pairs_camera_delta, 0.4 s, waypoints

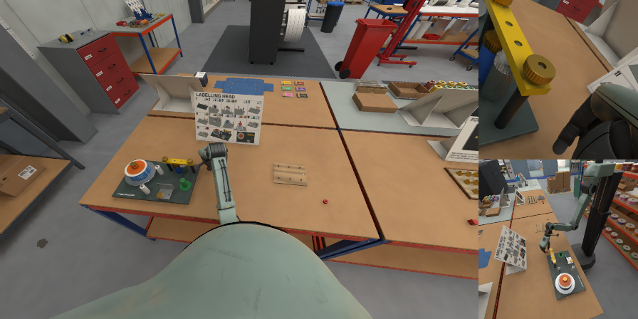R -177 32 901, 0 61 79, -54 -67 52, 17, tips 20 31 149, 20 82 151, 8 52 89, -13 49 80. Base. Head 7 52. Camera 769, 0 -62 -79

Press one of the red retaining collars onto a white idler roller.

position x=+1 y=+8 z=+10 grip=-1 thumb thumb_x=+0 thumb_y=+0 thumb_z=+0 index index_x=+0 index_y=+0 index_z=+0 middle middle_x=+0 middle_y=+0 middle_z=+0 ring ring_x=+0 ring_y=+0 ring_z=+0 | base forward=+0 left=+0 turn_left=+0.0
